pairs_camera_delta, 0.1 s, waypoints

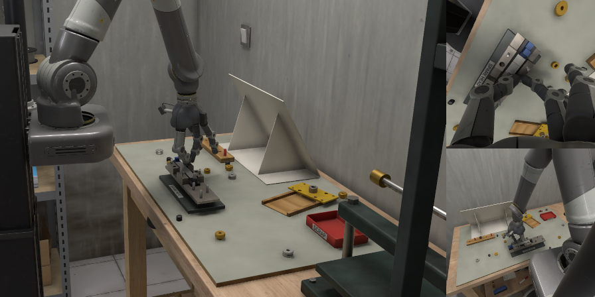R -102 25 1822, 2 92 39, 55 -33 77, 2, tips 0 -14 175, 30 95 176, 0 11 178, -30 95 176. Base. Camera 707, 3 -95 -32

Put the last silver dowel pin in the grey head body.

position x=+0 y=+0 z=+0 grip=-2 thumb thumb_x=+0 thumb_y=+2 thumb_z=-1 index index_x=+0 index_y=+0 index_z=+0 middle middle_x=+0 middle_y=-3 middle_z=-2 ring ring_x=+0 ring_y=+0 ring_z=+0
